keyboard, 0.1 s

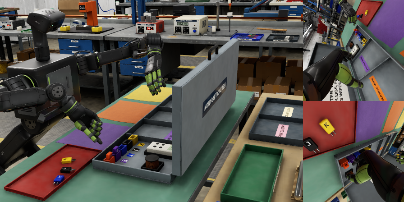R -223 575 1207, 62 56 -55, 21 56 80, 19, tips 15 23 125, 15 71 126, 6 44 74, -10 40 66, -21 39 59. L 8 497 1529, 38 91 -17, 42 -1 91, 90, tips 15 6 124, 21 -99 126, 4 -100 126, -13 -100 122, -28 -100 105. Base. Camera 679, -2 34 94, 100 5 0

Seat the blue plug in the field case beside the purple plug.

R> a5 s4 k2 q1 j3 x1
